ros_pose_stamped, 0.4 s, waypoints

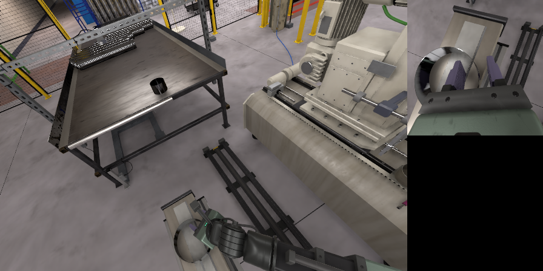R 545 417 880, 67 37 -65, 49 -87 0, 45. Base. Camera 343 360 1525, 64 -16 -75, -45 -87 -19
pose: {position: {x: 0.5446, y: 0.4175, z: 0.8801}, orientation: {x: -0.878, y: -0.228, z: -0.407, w: 0.105}}
gripper: {position: 0.0452}
base: {forward: 0.0000, left: 0.0000, turn_left: 0.000}

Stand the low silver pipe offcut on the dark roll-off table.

pose: {position: {x: 0.5446, y: 0.4176, z: 0.8796}, orientation: {x: -0.878, y: -0.228, z: -0.407, w: 0.104}}
gripper: {position: 0.0052}
base: {forward: 0.0002, left: 0.0000, turn_left: 0.000}
